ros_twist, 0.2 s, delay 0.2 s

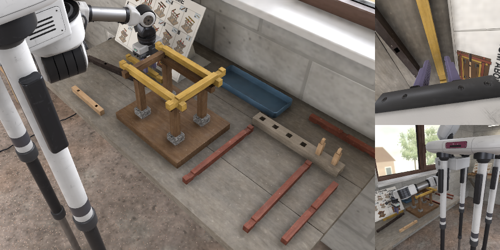R 685 267 37, 0 0 -100, 100 -1 0, 32. Base. Camera -31 -699 925, 48 51 -72, 72 -70 -1

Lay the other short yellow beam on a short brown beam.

twist: {linear: {x: 0.000, y: 0.001, z: -0.006}, angular: {x: -0.01, y: 0.01, z: -0.01}}
gripper: {position: 0.032}
cmd_vel: {linear: {x: 0.000, y: 0.000}, angular: {z: 0.00}}
